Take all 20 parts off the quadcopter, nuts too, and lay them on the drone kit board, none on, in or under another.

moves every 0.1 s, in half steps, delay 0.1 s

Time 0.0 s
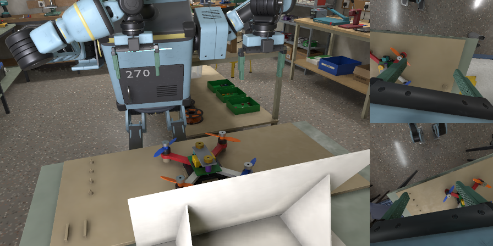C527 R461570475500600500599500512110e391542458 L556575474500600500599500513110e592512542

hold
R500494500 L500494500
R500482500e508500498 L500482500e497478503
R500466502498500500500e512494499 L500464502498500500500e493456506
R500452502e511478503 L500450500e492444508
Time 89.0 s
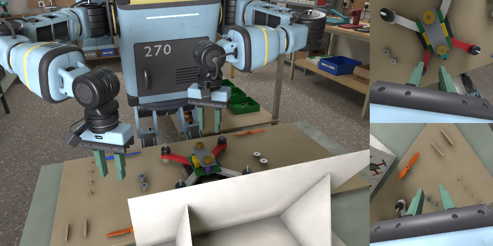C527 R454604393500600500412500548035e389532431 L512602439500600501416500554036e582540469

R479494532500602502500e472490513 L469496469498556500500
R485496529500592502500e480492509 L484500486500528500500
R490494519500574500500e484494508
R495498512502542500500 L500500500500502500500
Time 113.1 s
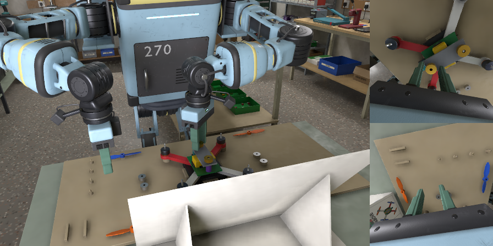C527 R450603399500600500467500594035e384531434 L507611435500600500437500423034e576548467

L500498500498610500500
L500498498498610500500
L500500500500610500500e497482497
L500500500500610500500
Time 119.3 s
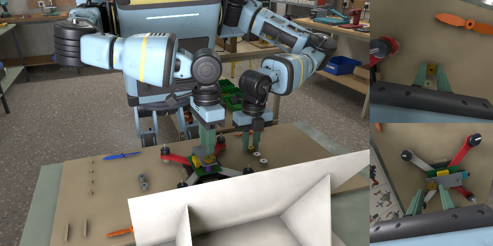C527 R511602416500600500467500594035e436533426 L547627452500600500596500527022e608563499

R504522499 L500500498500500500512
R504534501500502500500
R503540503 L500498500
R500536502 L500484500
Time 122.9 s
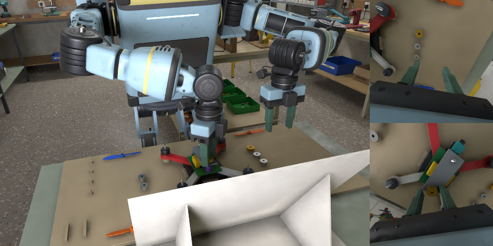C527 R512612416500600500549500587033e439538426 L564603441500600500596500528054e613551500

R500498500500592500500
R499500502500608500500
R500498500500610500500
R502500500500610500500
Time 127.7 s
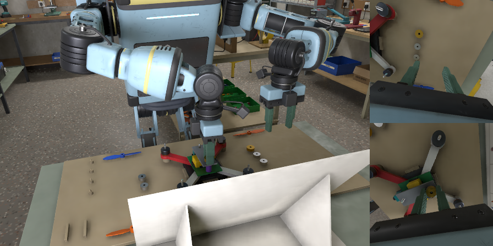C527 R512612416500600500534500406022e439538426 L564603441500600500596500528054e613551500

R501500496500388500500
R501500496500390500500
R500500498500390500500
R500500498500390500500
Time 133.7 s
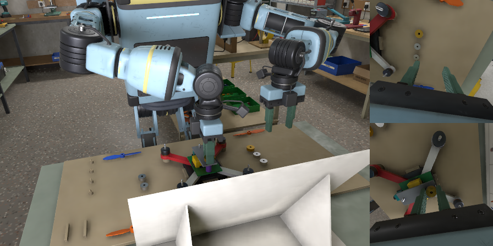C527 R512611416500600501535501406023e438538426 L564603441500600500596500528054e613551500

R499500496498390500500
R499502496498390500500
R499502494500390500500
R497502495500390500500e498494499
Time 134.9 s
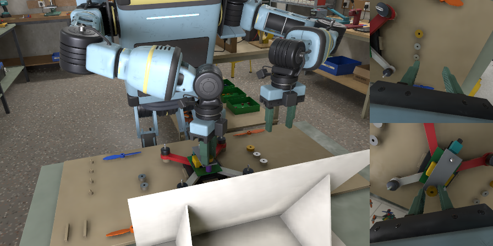C527 R512611416500600500544500590034e438538426 L564603441500600500596500528054e613551500

R500500502500558500500e502494500
R500500502500594500500
R500500500500608500500
R500500500500610500500
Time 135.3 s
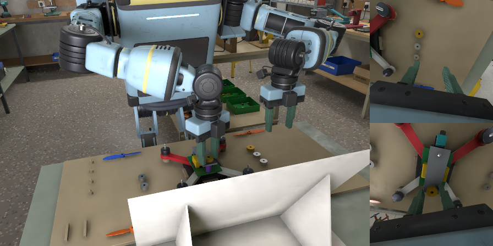C527 R512611416500600500587500549034e438537426 L564603441500600500596500528054e613551500

R500498500500612500500
R500498500500610500500
R500500500500610500500
R500502500500610500500e502496501
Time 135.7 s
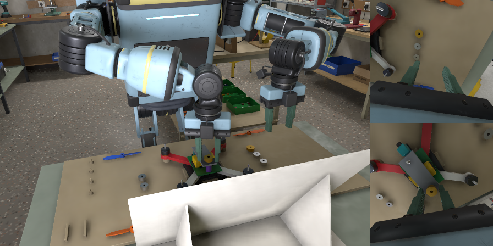C527 R512611416500600500595500467034e438538426 L564603441500600500596500528054e613551500

R500502500500610500500
R502500500500610500500
R500502500500610500500
R502500500498610500500
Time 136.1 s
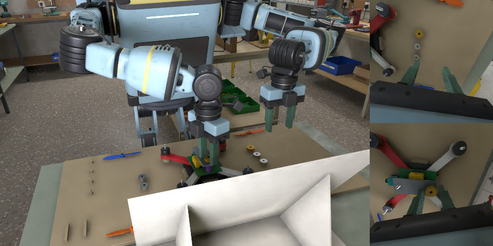C527 R512611416500600500539500408034e438537426 L564603441500600500596500528054e613551500

R500500500500612500500
R500500500500610500500
R500500500500610500500e502496500
R500500502500610500500
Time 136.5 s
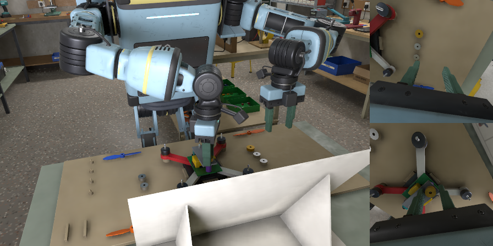C527 R512612416500600500458500409034e438538426 L564603441500600500596500528054e613551500

R500500500500610500500
R500500498500610500500
R500500498500612500500
R500500500500610500500
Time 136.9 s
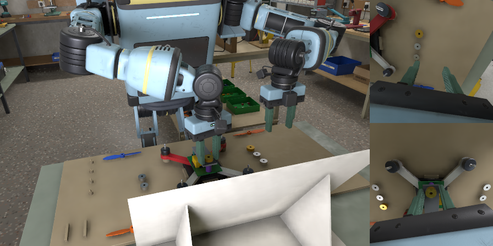C527 R512611416500600500404500471034e438538426 L564603441500600500596500528054e613551500

R500500502500610500500e502494500
R499500502500610500500
R500498500500610500500
R500500500500602502479
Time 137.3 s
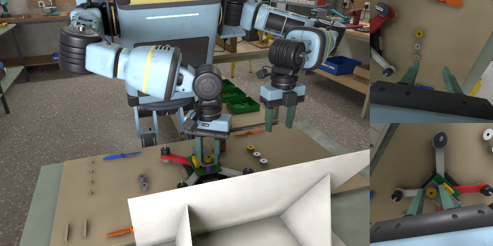C527 R512611416500600500420500560034e438538426 L564603441500600500596500528054e613551500

R500500500500552502500
R500500500500494500500
R500498498500442498500
R500498498500406500500
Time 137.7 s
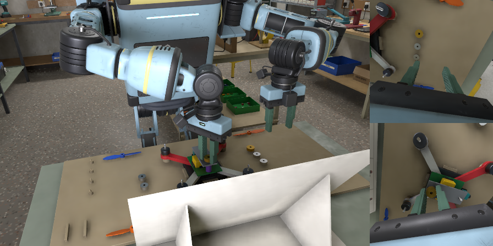C527 R512611416500600500416500555022e438538426 L564603441500600500596500528054e613551500

R500498498500392500500
R500498498500390500500
R500498498500390500500
R500498498500390500500
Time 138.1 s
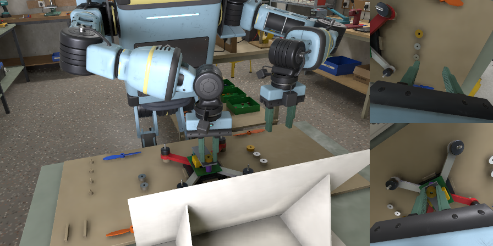C527 R512611416500600500403500476022e438538426 L564603441500600500596500528054e613551500

R500498498500388500500e500492500
R500500498500388500500
R500500498500390500500
R500500498500390500500
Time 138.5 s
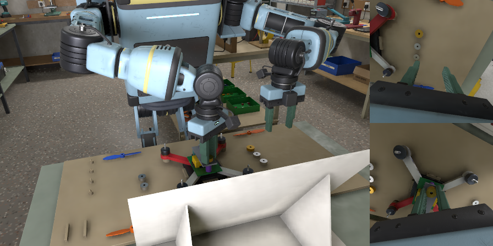C527 R512611416500600500454500411022e438537426 L564603441500600500596500528054e613551500

R498500499500390500500
R497500497500390500500
R497500497500390500500
R497500497500390500500
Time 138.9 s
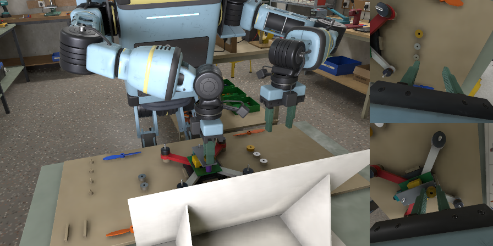C527 R513611416500600500535500406022e438538426 L564603441500600500596500528054e613551500

R497500497500390500500
R497500497500390502500
R499498496500390502500e502492500
R499498496500390500500
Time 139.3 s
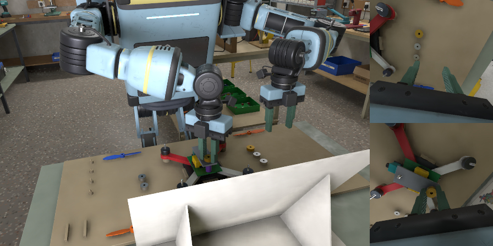C527 R512611416500600500593500463022e438537426 L564603441500600500596500528054e613551500

R499498496500390500500
R499498496500390500500
R499498496500390500500
R499498496498390500500
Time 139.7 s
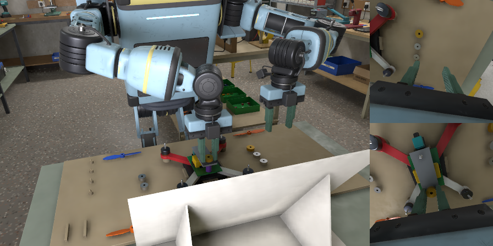C527 R512611417500600501590500544022e438538426 L564603441500600500596500528054e613551500

R499498496498390500500
R499498496500398500500
R499498496500436500500
hold
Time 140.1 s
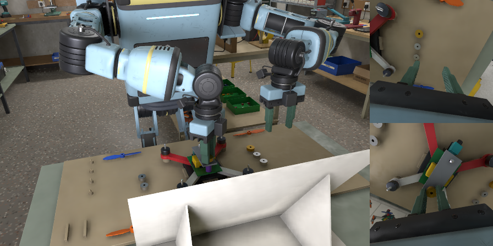C527 R512611416500600501541499591022e438538426 L564603441500600500596500528054e613551500

hold
R499498496498500500500
hold
hold
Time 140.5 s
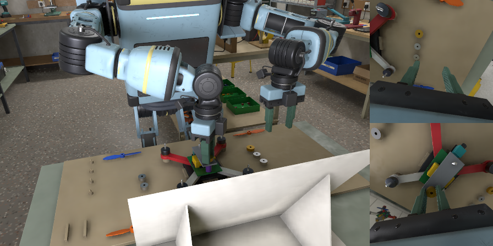C527 R512611417500600500539500592022e438538426 L564603441500600500596500528054e613551500

R499498496500514500515e500492500
R499498496500530500512
R502500500500562500500
R502502501500594502500
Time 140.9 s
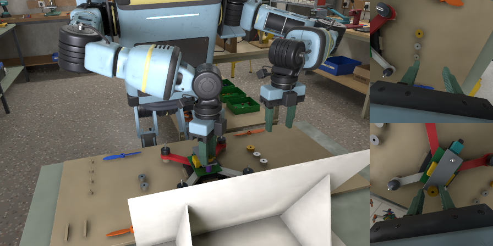C527 R512611416500600500561500579034e438537426 L564603441500600500596500528054e613551500

R500500502500608500500
R500500502500610500500
R500502500500610500500
R500502498500610500500e500496500
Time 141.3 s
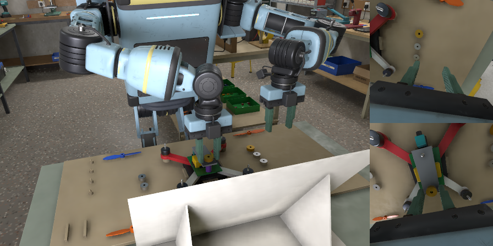C527 R512611416500600500600500509034e438538426 L564603441500600500596500528054e613551500

R500500500500610500500
R500498500500610500500
R500500502500612500500
R500500500500610500500
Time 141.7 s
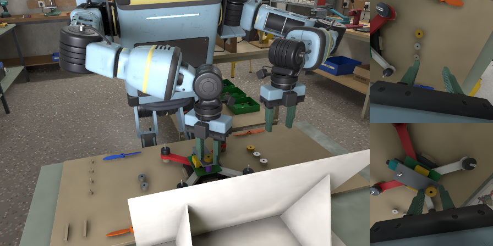C527 R512611416500600500573500431034e438537426 L564603441500600500596500528054e613551500

R500500500500610500500
R500502500500610500500
R500502500500610500500e502496500
R500500500500610500500
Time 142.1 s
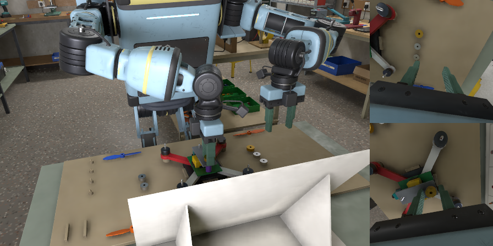C527 R512612416500600501498501400034e438538426 L564603441500600500596500528054e613551500

R500498500498610500500
R500500500500610502500
R500500500500610500500
R500500500500610500500
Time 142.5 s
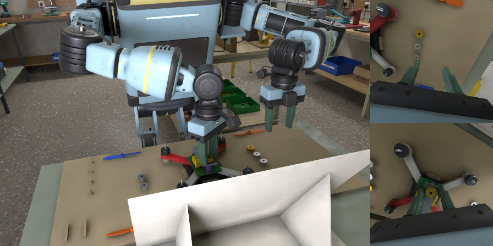C527 R512611416500600500425500434034e438538426 L564603441500600500596500528054e613551500

R500500500500610500500
R500500500500610500500e500496500
R500500500500612500500
R500498500500610500500
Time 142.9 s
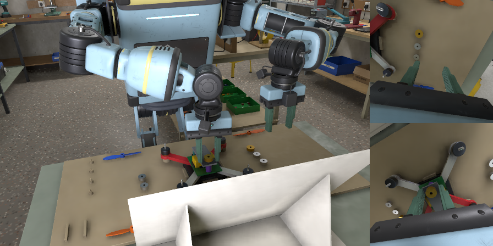C527 R512611416500600500401500513034e438538426 L564603441500600500596500528054e613551500

R500500500500610502500
R500500498500610502500
R500500500500610500500
R498500500500600500479e498496500
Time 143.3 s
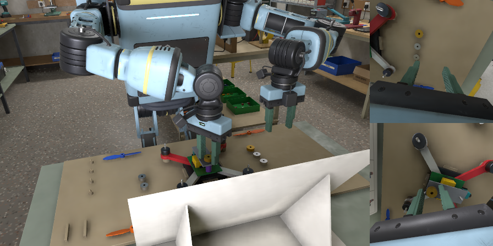C527 R512611416500600500443500582034e438538426 L564603441500600500596500528054e613551500

hold
R500500500500494500500
R502502500500442500500
R502502500500406500500
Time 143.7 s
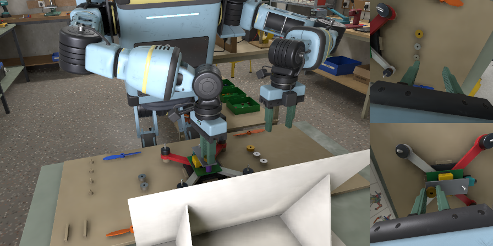C527 R512611416500600500446500584022e438538426 L564603441500600500596500528054e613551500

R502502500500392500500
R502502500500388500500
R500502500500388500500
R500502502500390500500
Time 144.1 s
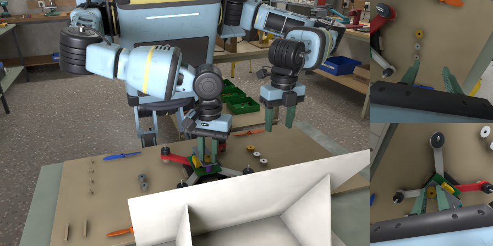C527 R512611416500600500401500517022e438538426 L564603441500600500596500528054e613551500

R500502502500390500500
R500500502500388500500
R498500500500388500500e500494498
R498500500500390500500
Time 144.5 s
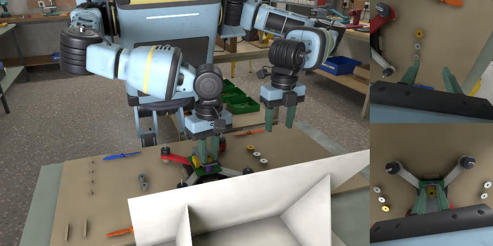C527 R512611416500600500421500438022e438537426 L564603441500600500596500528054e613551500

R498500500500390500500
R498502500500390500500
R498502500500390500500
R498502499500390500500
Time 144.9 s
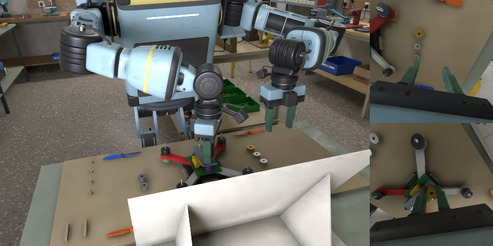C527 R513611416500600500494500400022e438537426 L564603441500600500596500528054e613551500

R498502499500390500500
R497502497500390500500
R497502497500390502500
R497502495500390500500e500494500
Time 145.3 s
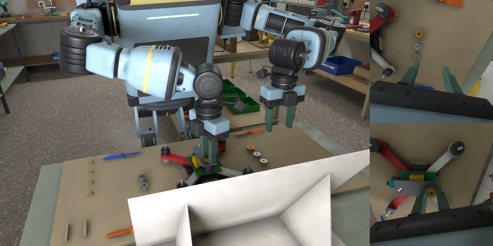C527 R513611416500600500570500428022e438538426 L564603441500600500596500528054e613551500

R497502495500390500500
R499502494500390500500
R499502494500390500500
R499502494498390500500
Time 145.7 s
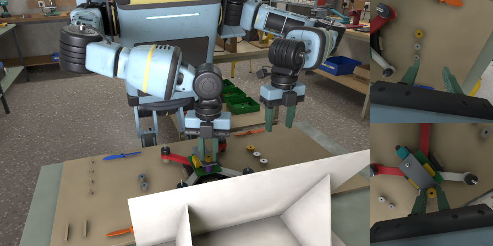C527 R512611417500600501600500504022e438537426 L564603441500600500596500528054e613551500

R501502496498390500500
R501502496500390500500
R501502496500390500500
R501500496500396498500
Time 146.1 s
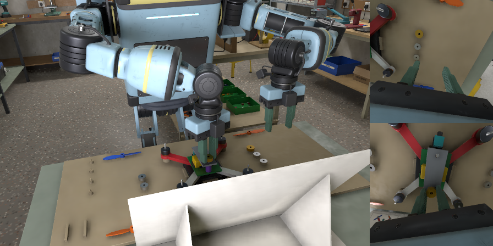C527 R512611417500600501564500577022e438538426 L564603441501600500596500528054e613551500

R501496496500436498500
R501490496498478500500
R503490495498496500500
hold
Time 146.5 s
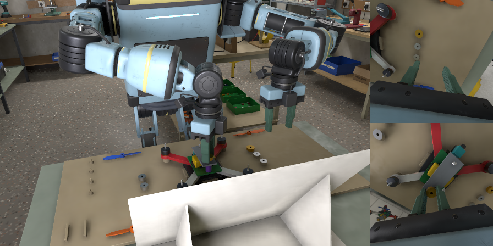C527 R512610416499600500539500592022e438537426 L564603441500600500596500528054e613551500

hold
R500482498 L484502496
R495468495500506498500 L464502489
R472468487500520498500e469474493 L435502482
